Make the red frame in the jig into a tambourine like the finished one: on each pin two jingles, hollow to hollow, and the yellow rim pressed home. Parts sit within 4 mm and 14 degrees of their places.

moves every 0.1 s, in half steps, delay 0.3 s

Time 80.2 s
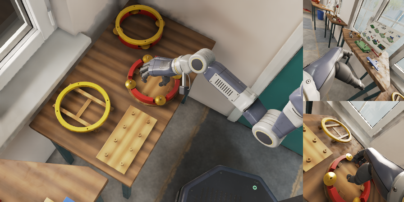C565 R518761384486599504404485524042t515519624i521576625m504577625r487579622l473578609e609725330 L509705238435551556567505574096t515512623i521394624m504394625r487393622l472396602e634706218

R421498438502508509500t500499500i500499500m499500500
R423498437502508509500t500504499i500497499m500498500
R421500438502508509500t500501500i501500500m500500501
R426506441502508509500t500502500i500499500
R441520453502506509500t501506500i500498500m500499500
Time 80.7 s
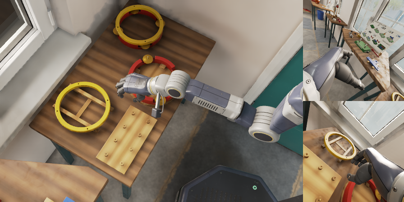C565 R495761368479597508407477530036t515521624i521571625m504573625r487572622l472574609e604725333 L509705238435551556567505574096t515512623i521394624m504394625r487393622l472396602e634706218

R461530468501506507500t500500501i500501500
R482530484t500498500
R495522494501504504500
Rt500499500
hold
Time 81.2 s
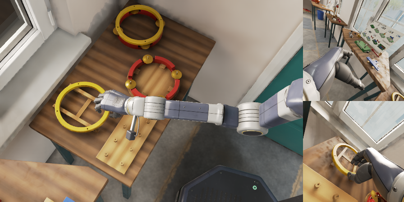C565 R477765354473596511411471535030t515525624i521569625m504572625r487572622l472574609e593723335 L509705238435551556567505574096t515512623i521394624m504394625r487393622l472396602e634706218

hold
hold
R501508502
R501518502
R500524500
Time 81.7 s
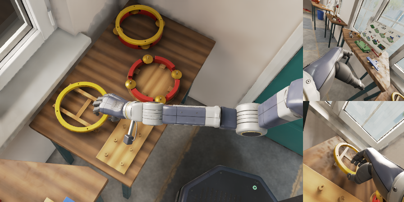C565 R476768354471595512412469537034t515522624i521571625m504572625r487572622l472574609e592723335 L509705238435551556567505574096t515512623i521394624m504394625r487393622l472396602e634706218

R500526500
R503522500
R503514500
hold
hold
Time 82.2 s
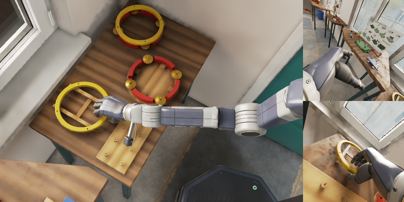C565 R476774354471595512412469537034t515522624i521571625m504572625r487572622l472574609e592722335 L509705238435551556567505574096t515512623i521394624m504394625r487393622l472396602e634706218

hold
Rt500505500i500496500m500495500r500495500l500495500
hold
Rt500505500i500496500m500495500r500495500l500495500
Rt500504500i500495500m500495500r500495500l500495500
Rt500504500m500495500r500495500l500495500
Rt500504500i500495500m500495500r500495500l500495500
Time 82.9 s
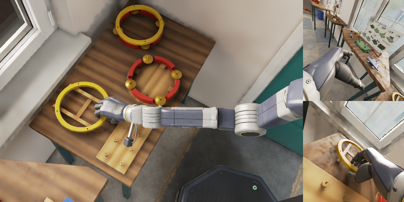C565 R476775354471595512412469537027t515526624i521568625m504568625r487568622l472570609e591722334 L509705238435551556567505574096t515512623i521394624m504394625r487393622l472396602e634706218

Rt500504500i500495500m500495500r500501500l500495500
R502500499t500502500i500495500m500495500l500495500
Ri500499500m500499500r500499499l500495500
Rt500506498i500497499m500499499r500499500
Rt501511497i500495498m500498498r500499500
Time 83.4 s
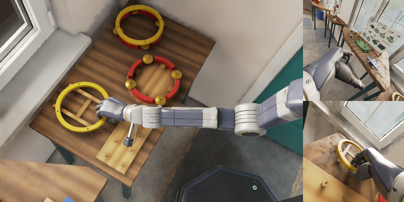C565 R476775354471595512412469537015t515531625i521562626m504561625r487563622l472562609e591722334 L509705238435551556567505574096t515512623i521394624m504394625r487393622l472396602e634706218

Rr500499500
Rt501510497i499494498m500496499l500499500
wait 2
R500490500
R500478500
R501466502
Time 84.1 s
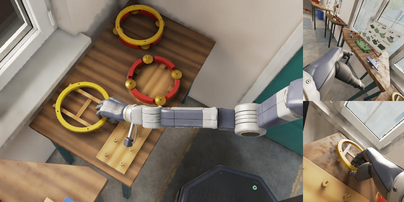C565 R476775354472595512412469537013t515533624i521561625m504560626r487563622l472557609e591722334 L509705238435551556567505574096t515512623i521394624m504394625r487393622l472396602e634706218

R505458503
R519444508
R538440515
R564458531
R585480541501500502500
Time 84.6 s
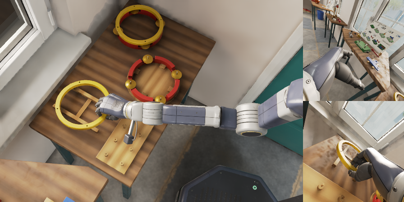C565 R477768354472595512412469537013t516533624i520562626m504560626r487563622l472557609e593723335 L509705238435551556567505574096t515512623i521394624m504394625r487393622l472396602e634706218

R596494545
R596498545
R596500545501500502500
R596498545t499509498i500493498m501495498r500499500
R598498547501500502500
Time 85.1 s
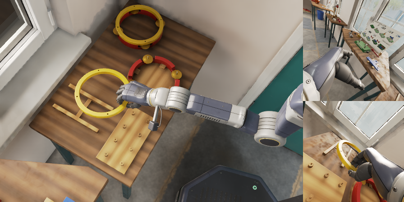C565 R497760363471595512412468537013t516533624i520562626m504560626r487563622l472557609e609725329 L509705238435550556567505574096t515512623i521394624m504394625r487393622l472396602e634706218

R596500545501500502500
R596500545503500503500
R595500544
R584502540e508492468
R572506534
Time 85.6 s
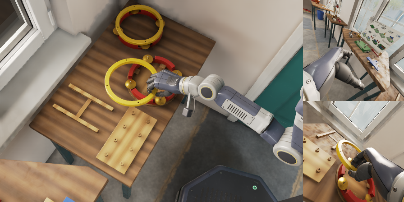C565 R524760376469594513413467537013t515533624i521561626m504560626r487563622l472557609e623724315 L509705238435550556567505574096t515512623i521394624m504394625r487393622l472396602e634706218

R549512522501498502500
R527516511
R512512506500500500500
hold
hold
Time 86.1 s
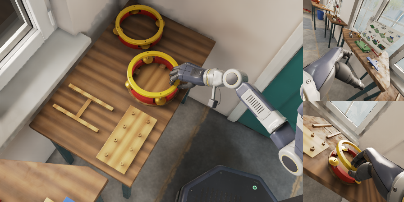C565 R542762384468594514413465536013t515533624i521561626m504560626r487563622l472557609e625722307 L509705238435550556567505574096t515512623i521394624m504394625r487393622l472396602e634706218

hold
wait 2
R499498498
hold
R499498498
hold
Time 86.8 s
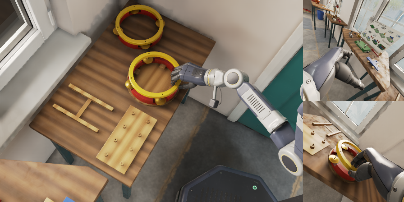C565 R543763385468594514413465536013t515533624i521561626m504560626r487563622l472557609e625722307 L509705238435551556567505574096t515512623i521394624m504394625r487393622l472396602e634706218

hold
R499506498504500502500
R499516498508502501500
R500516497
R502512499503500500500
R500506500503500500500
hold
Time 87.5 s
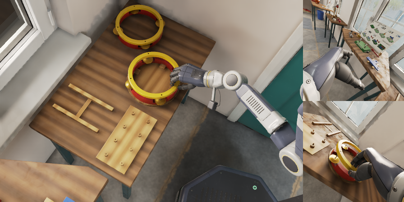C565 R542765385468593517414464535013t515533624i521561626m504560626r487563622l472557609e626722307 L509705238435551556567505574096t515512623i521394624m504394625r487393622l472396602e634706218

hold
hold
R501500502
R501504502
R501506502
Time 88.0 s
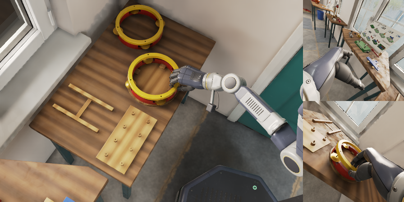C565 R542767385468593518414464535013t515533624i521561626m504560626r487563622l472557609e626721307 L509705238435551556567505574096t515512623i521394624m504394625r487393622l472396602e634706218

R500506500500500500500t501509497i500494498m500495497r500498499
R500506500
R500504500
R502502499
R502502499
